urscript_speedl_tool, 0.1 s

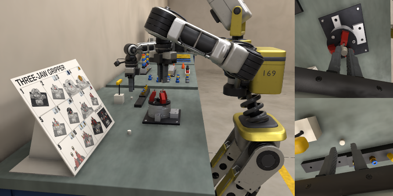R -86 336 1445, 0 100 0, 14 0 99, 30. L 64 232 1166, 0 100 0, 78 0 -62, 13. Base. Camera 1257, 0 26 97, 100 0 0

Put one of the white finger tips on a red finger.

speedl(in_tool([0.000, 0.000, 0.000, 0.00, 0.00, 0.00]), a=5) # right
rq_move(185) # right
speedl(in_tool([0.002, -0.002, 0.020, 0.00, 0.00, 0.00]), a=5) # left
rq_move(255) # left
set_base([0.000, 0.000, 0.00])
